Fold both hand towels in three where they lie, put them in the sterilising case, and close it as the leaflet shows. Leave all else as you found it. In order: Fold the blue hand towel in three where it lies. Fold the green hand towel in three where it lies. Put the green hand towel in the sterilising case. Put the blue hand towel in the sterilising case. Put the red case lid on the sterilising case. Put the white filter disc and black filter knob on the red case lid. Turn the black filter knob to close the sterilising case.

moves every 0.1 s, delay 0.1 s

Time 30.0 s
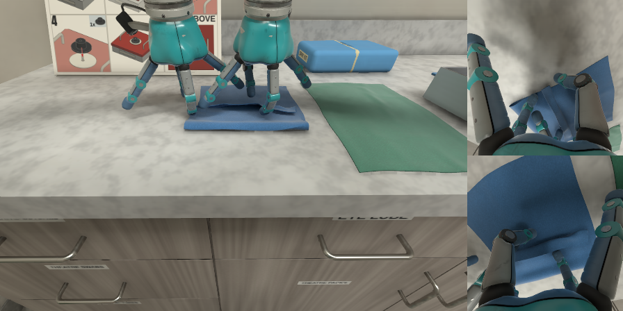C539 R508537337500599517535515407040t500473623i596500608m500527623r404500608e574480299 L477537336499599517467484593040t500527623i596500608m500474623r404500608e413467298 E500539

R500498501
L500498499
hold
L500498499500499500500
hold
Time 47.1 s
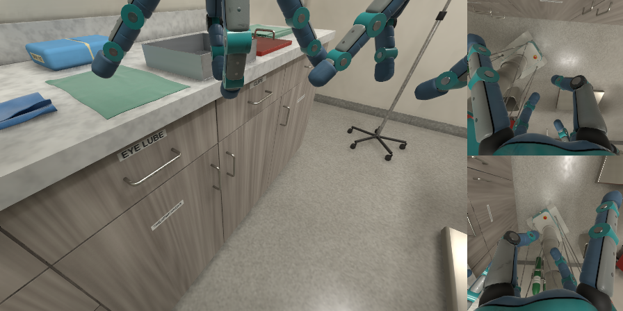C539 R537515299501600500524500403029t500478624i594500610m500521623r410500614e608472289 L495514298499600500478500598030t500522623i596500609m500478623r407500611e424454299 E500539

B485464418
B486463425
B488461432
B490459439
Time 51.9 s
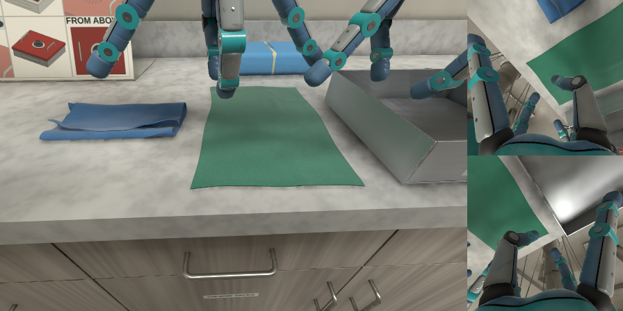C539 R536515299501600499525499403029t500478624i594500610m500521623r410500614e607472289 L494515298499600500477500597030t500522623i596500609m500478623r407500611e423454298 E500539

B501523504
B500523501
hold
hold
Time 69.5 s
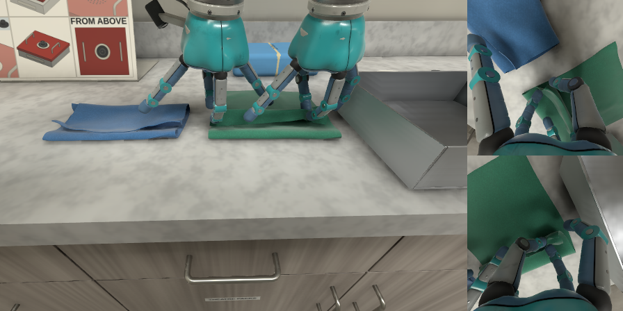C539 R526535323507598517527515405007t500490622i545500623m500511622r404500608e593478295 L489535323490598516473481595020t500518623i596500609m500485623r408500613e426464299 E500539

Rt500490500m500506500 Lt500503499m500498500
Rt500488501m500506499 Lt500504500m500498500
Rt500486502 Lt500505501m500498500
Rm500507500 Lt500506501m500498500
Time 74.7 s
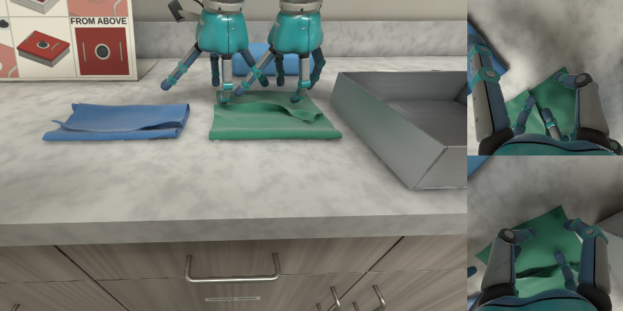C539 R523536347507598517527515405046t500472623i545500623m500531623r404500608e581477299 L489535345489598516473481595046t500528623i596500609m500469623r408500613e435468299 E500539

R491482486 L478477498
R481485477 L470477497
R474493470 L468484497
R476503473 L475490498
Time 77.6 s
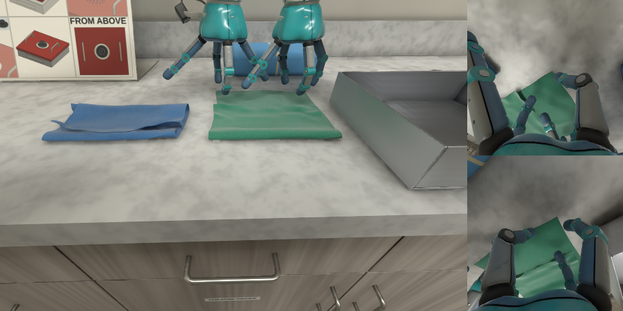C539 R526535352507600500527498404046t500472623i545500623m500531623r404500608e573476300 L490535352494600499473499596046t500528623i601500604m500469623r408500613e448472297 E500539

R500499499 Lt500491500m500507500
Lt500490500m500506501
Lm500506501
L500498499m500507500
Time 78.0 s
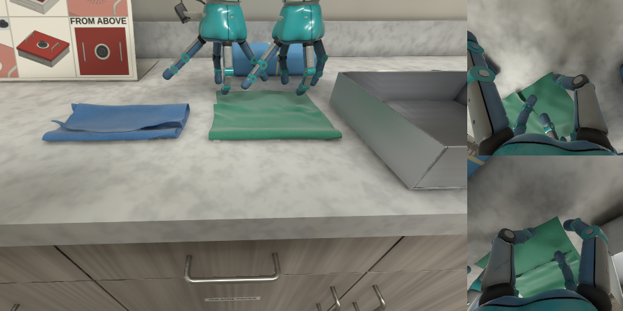C539 R526535352507600500527498404046t500472623i545500623m500531623r404500608e573476300 L490535352493600499473499596032t500520623i601500604m500474624r408500613e448472297 E500539

Lm500508499
hold
hold
hold
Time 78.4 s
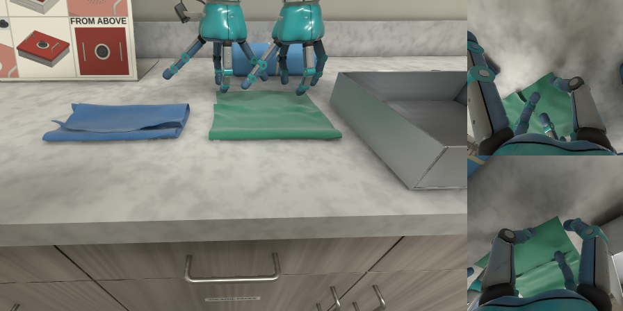C539 R526535351507600500527498404046t500472623i545500623m500531623r404500608e573476300 L490535352493600499473499596024t500518623i601500604m500481623r408500613e448472297 E500539

hold
Rt500510500i508500500m500494501
hold
Rm500494501
Rm500492500
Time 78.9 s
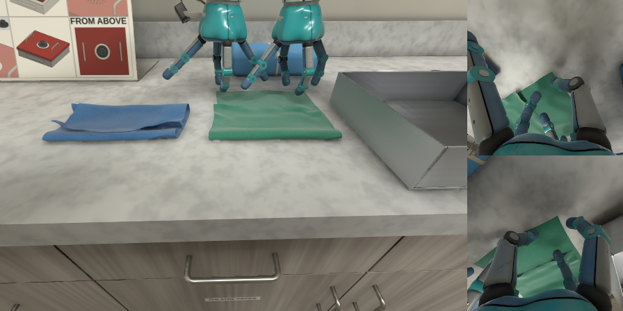C539 R526535351507600500527498404031t500481623i552500623m500526624r404500608e573476300 L490535352493600499473499596023t500518623i601500604m500482623r408500613e448472297 E500539

Rm500492499
hold
hold
hold
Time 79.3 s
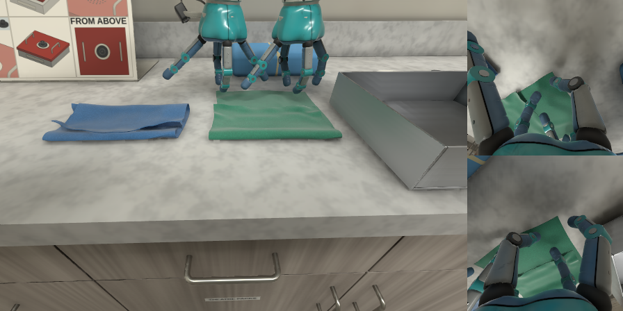C539 R526535351507600500527498404024t500482623i553500623m500519623r404500608e573476300 L490535352493600499473499596023t500518623i601500604m500482623r408500613e448472297 E500539

hold
R501503502 L500504498501500497500
R501508504 L501509497501500494500
R500509502 L501510498500500495500
R500507500 L501508499
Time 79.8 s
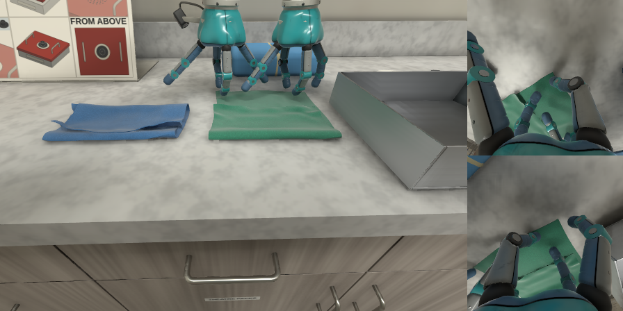C539 R526538353507600500527498404024t500482623i553500623m500519623r404500608e572478300 L491538352499600500473499596023t500518623i601500604m500482623r408500613e444474298 E500539

R501504499 L501504498
L500502498
hold
hold
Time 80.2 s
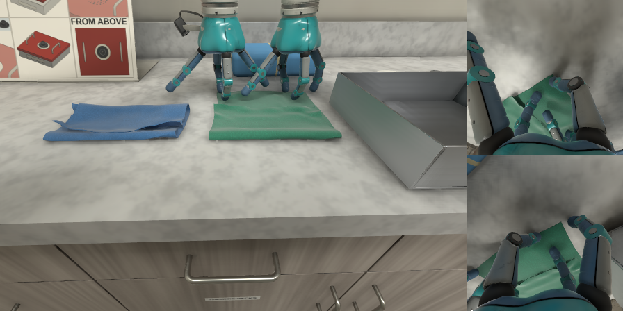C539 R526539353507600500527498404023t500482623i553500623m500519623r404500608e572478300 L491539352500600500473500596021t500517623i601500604m500483623r408500613e444474298 E500539

Lt500493500m500506500r496500496
Lt500490500
Lt500490499r496500496
Lt500490498m500507499r496500496
Lm500507499
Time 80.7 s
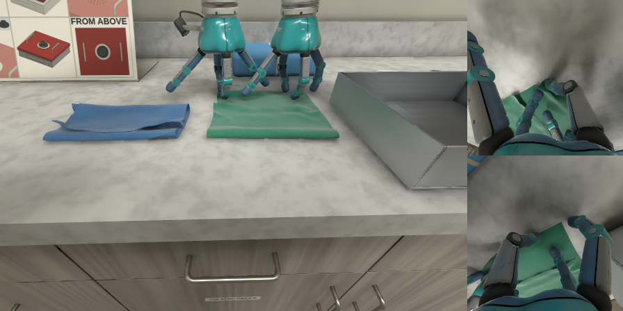C539 R526539353507600501527499404022t500482623i553500623m500518623r404500608e572478300 L491539352500600500473500596006t500508622i601500604m500488622r408500612e444474298 E500539

Lm500507498
Lm500507498
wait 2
Rt500509500m500494500
hold
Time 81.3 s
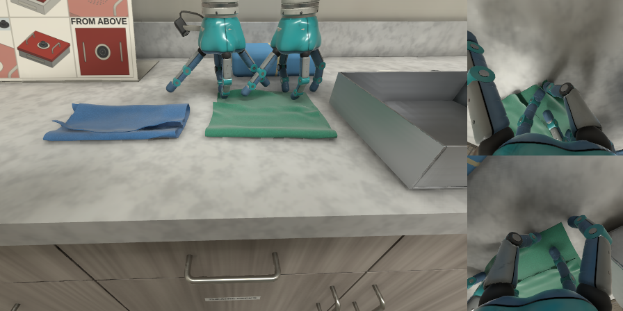C539 R526539353507600501527499404020t500484623i553500623m500517623r404500608e572478300 L491539352500600500473500596000t500505622i601500604m500491623r407500612e444474298 E500539

Rt500510499m500494500
Rt500509498m500493499
Rm500492498
Rm500492498
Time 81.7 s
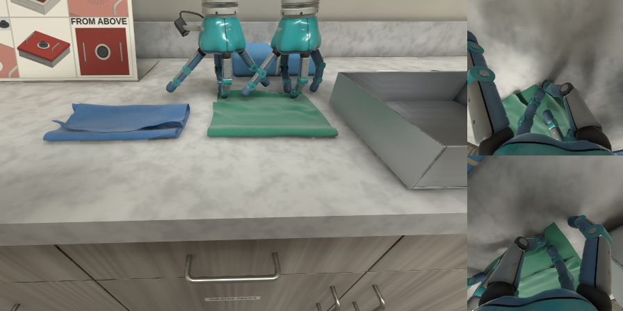C539 R526539353507600500527498404002t500495622i553500623m500510622r404500608e572478300 L491539352500600500473500596000t500505622i601500604m500491623r407500612e444474298 E500539

Rm500493498
hold
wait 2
R500494499 L499496499
R500488498 L499490498
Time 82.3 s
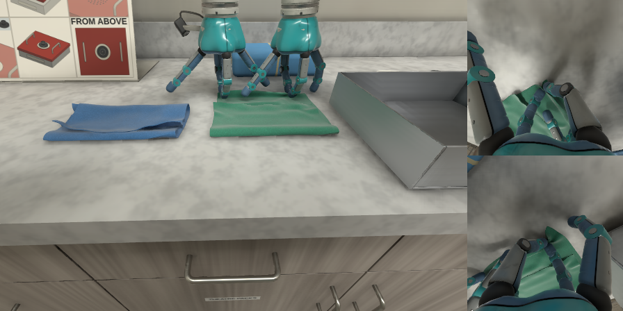C539 R526539353507600500527498404000t500495622i553500623m500507622r404500608e572478300 L491539352500600500473500596000t500505623i601500604m500492623r407500612e444474298 E500539

R500484496 L499485495
R500483492 L500482491
R500484488 L500483488500500501500
R499486485 L500486485
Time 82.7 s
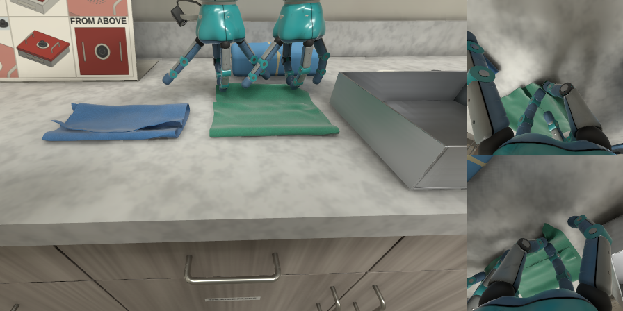C539 R526533351507600500527498404000t500495622i553500623m500507622r404500608e575475300 L491533349499600500473500596000t500506623i601500604m500492623r407500612e439470299 E500539

R500488482 L500489482
R499491480 L500491481
R500495479 L500493480
R500497479 L501496479500500501500r496500496
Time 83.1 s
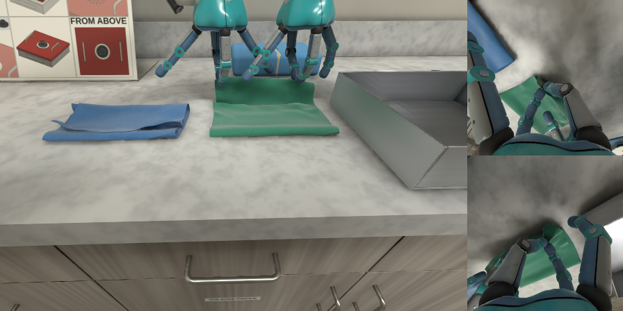C539 R526529343507600500527498404000t500495622i553500623m500507622r404500608e581473299 L491529342499600500473500596000t500506623i601500604m500492623r407500612e433466299 E500539

R500499480 L501499480
R500502481 L500502481
R500504482 L500504482
R500505483 L501505482
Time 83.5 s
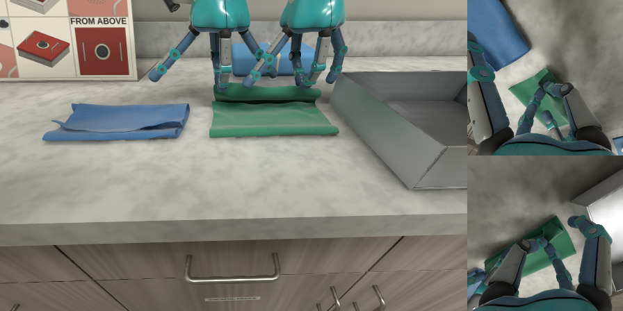C539 R526530334507600500527498404000t500495622i553500623m500507622r404500608e586474298 L491530333498600500473499596000t500506623i601500604m500492623r407500612e429466300 E500539

R500506484 L500506483499500501500
R501508485 L500508485
R501509486 L500510486
R501509487 L500510487
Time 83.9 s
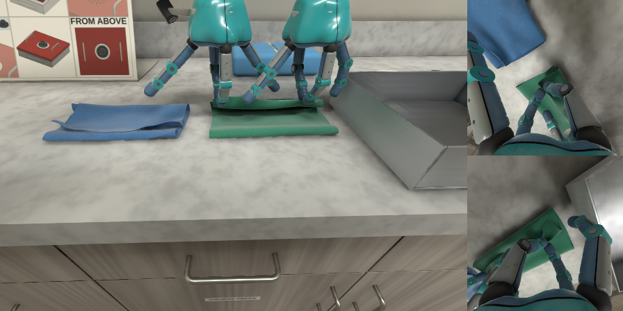C539 R526534327507600500527498404000t500495622i553500623m500507622r404500608e589477297 L491534326497600499473500596000t500506623i601500604m500492623r407500611e427467300 E500539

R500506492 L500505492
hold
R500499499 L500499499
hold
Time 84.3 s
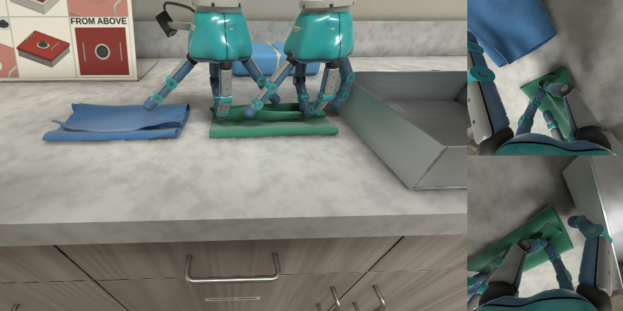C539 R526536325507600500527498404000t500495622i553500623m500507622r404500608e589478297 L491536324497600499473500596000t500506623i601500604m500492623r407500611e427468300 E500539

Lt500506500m500494500
Lt500508499
hold
Lt500508499m500494500
Lt500511501m500494500
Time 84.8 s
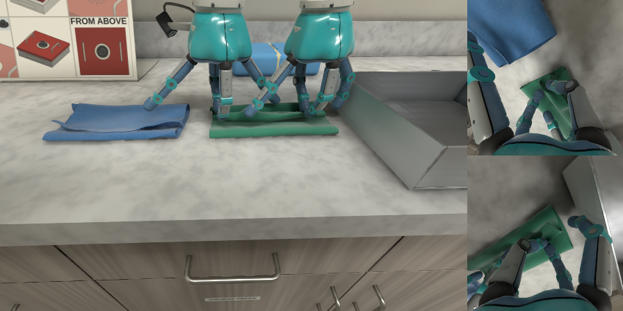C539 R526536325507600500527498404000t500495622i553500623m500507622r404500608e589478297 L491536324497600499473500596012t500513622i601500604m500487623r407500611e427468300 E500539

Lt500512501m500494500r496500496
Lt500513501m500493500
Lm500492501
hold
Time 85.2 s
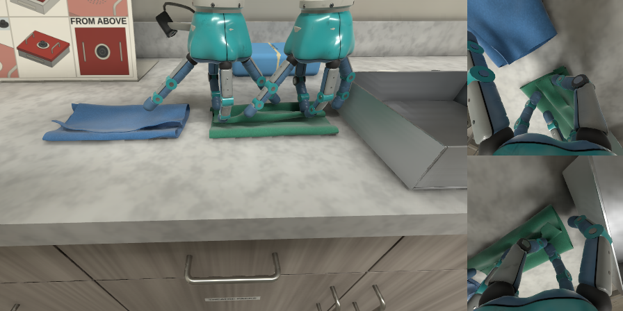C539 R526536325507600500527498404000t500495622i553500623m500507622r404500608e589478297 L491536324497600499473500596033t500527623i601500604m500480622r407500611e427468300 E500539

hold
hold
hold
Rt500492500m500506500
Rt500492499
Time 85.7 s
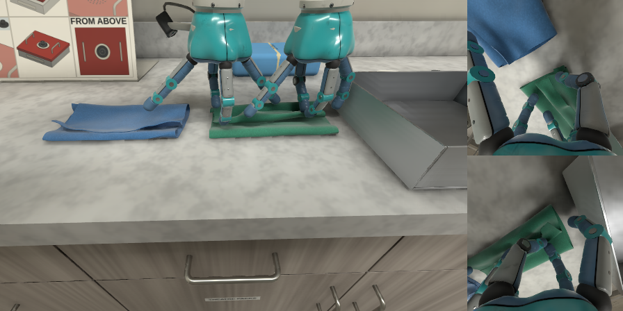C539 R526536325507600500527498404000t500495622i553500623m500507622r404500608e589478297 L491536324497600499473500596041t500530623i601500604m500475623r407500611e427468300 E500539

Rt500492499
Rt500490500m500506500
Rt500488501m500506499
Rt500487502m500506500
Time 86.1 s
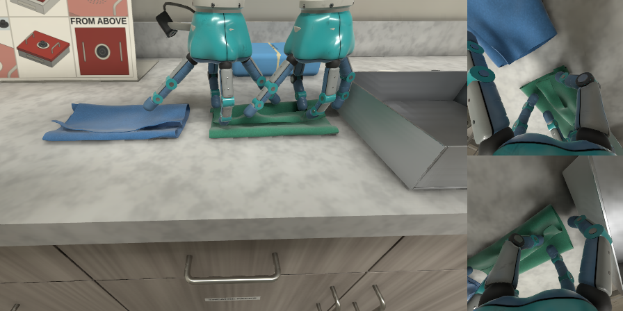C539 R526536325507600500527498404015t500484621i553500623m500513622r404500608e589478297 L491536324497600499473500596041t500530623i601500604m500475623r407500611e427468300 E500539

Rt500488502m500507501
Rm500509502
Rt500496500
hold
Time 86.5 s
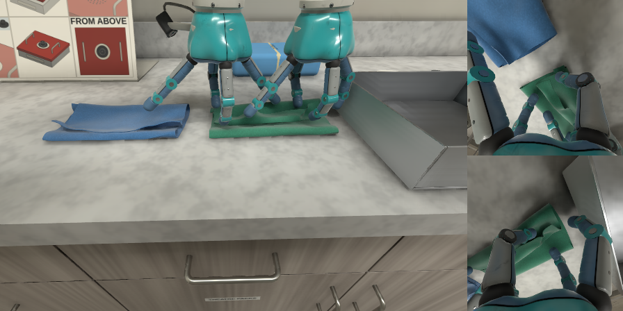C539 R526536325507600500527498404037t500471624i553500623m500521623r404500608e589478297 L491536324497600499473500596041t500530623i601500604m500475623r407500611e427468300 E500539

hold
hold
hold
R500498500495500500500 L499489500
R500497501490500500500 L496478500
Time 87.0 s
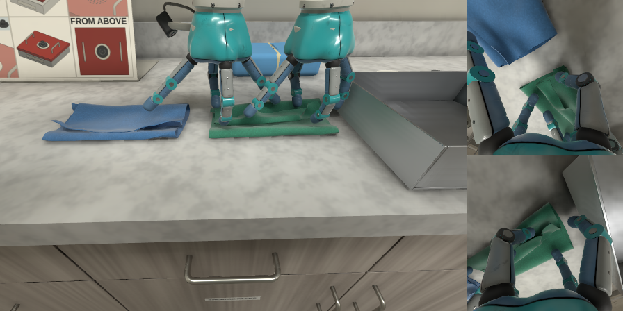C539 R526536325507600499527497404040t500470623i553500623m500524623r404500608e589478297 L491535324497600499473500596041t500530623i601500604m500475623r407500611e427467300 E500539

R499499500489500499500 L486470496
R500501498490500499500 L476469490
R500501494493500500500 L465476486501500499500
R501500491 L456484483501500497500
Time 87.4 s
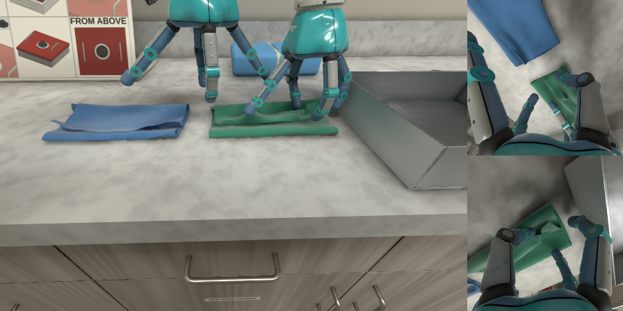C539 R526536325508598483527482406040t500470623i553500623m500524623r404500608e585479298 L484523322497600500473499596041t500530623i601500604m500475623r407500611e415460298 E500539

R501499489 L453489482
R501498489 L453489483e455489483
R502497490 L454489484e458488480
R501497490 L454490483
